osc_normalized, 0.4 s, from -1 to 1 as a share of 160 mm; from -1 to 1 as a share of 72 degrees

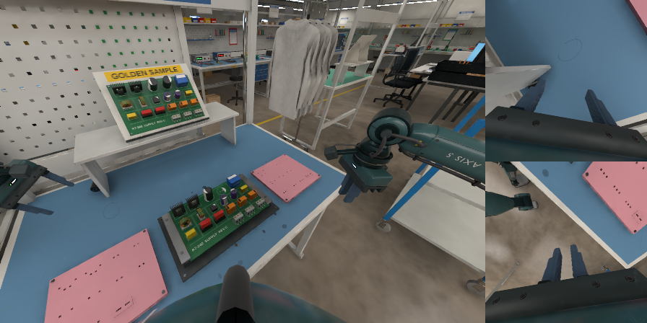R 399 -300 126, 0 0 -100, 100 1 0, 18. L 432 527 106, 31 -19 -93, -92 19 -34, 75. Base. Camera 114 -2 481, 78 -2 -63, -3 -100 0

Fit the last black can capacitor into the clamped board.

[0.000, 0.000, 0.000, 0.000, 0.000, 0.000, 0.68, 0.470, 0.230, -0.159, -0.230, 0.014, 0.447, -0.36, 0.000, 0.000, 0.000]
